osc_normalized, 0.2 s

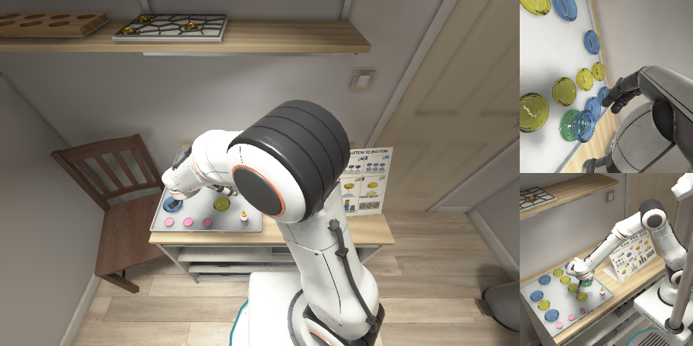R 523 279 164, 19 -56 -81, 94 34 -2, 97, tips 21 7 176, 33 125 178, 9 125 178, -14 57 94, -30 55 84. Base. Head 0 50. Camera 17 158 828, 64 0 -77, 0 -100 0

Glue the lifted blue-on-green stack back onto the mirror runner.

[0.048, -0.039, -0.023, 0.127, -0.023, -0.160, -0.42, 0.000, 0.000, 0.000, 0.000, 0.000, 0.000, 0.000, 0.000, 0.000, 0.000, 0.000, 0.000, 0.000, 0.000, 0.000, 0.000, 0.000, 0.000, 0.000, 0.000]
